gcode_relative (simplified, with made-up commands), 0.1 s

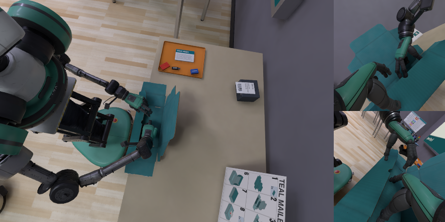R 447 -27 794, 2 5 -100, -6 100 4, 96, tips 15 -15 121, 24 104 125, 7 109 125, -10 40 66, -21 39 60. L 408 79 841, 51 -17 -85, -81 24 -53, 73, tips 16 3 124, 23 -85 125, 6 -85 125, -10 -40 66, -21 -39 60. Base. Camera 538 -208 1756, -1 33 -94, 98 17 5

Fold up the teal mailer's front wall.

T2 G91 G1 X0.0 Y0.0 Z0.0 A0.0 B0.0 C0.0 S68.3
T2 M100 (thumb) 0.0 -2.0 -0.3
